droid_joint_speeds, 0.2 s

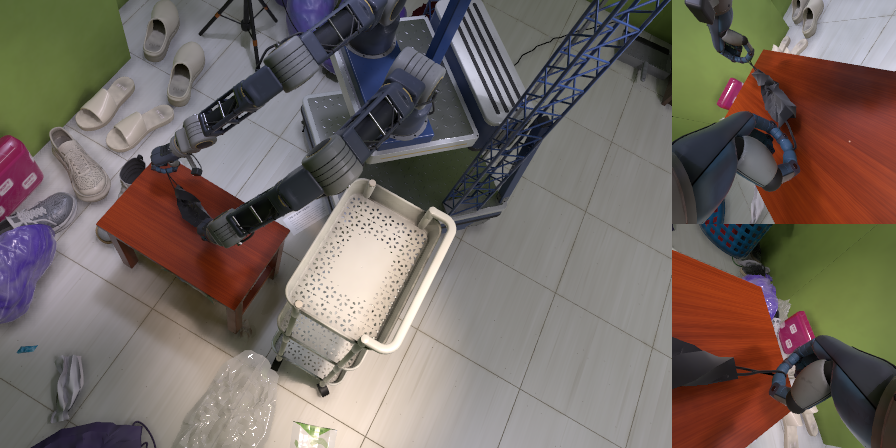R joints -38 80 -29 74 30 2 21, 823 53 403, 0 0 -100, 98 -19 0, 0, tips 15 32 91, 16 42 92, 5 38 53, -9 37 47. L joints 41 77 29 78 -7 27 -84, 725 291 404, -12 18 -98, -54 81 21, 0, tips 15 -30 91, 17 -41 91, 6 -38 54, -8 -35 48. Torso joints 257. Camera 794 878 1842, -25 -35 -90, -95 28 16

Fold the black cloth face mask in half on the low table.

[-0.03, 0.28, -0.04, -0.16, 0.08, -0.05, 0.11, 1.00, 0.000, 0.000, 0.000, 0.000, 0.000, 0.000, 0.000, 0.000, 0.000, 0.000, 0.000, 0.000, 0.05, 0.28, 0.07, -0.08, -0.03, -0.15, -0.13, 1.00, 0.000, 0.000, 0.000, 0.000, 0.000, 0.000, 0.000, 0.000, 0.000, 0.000, 0.000, 0.000, 0.000]
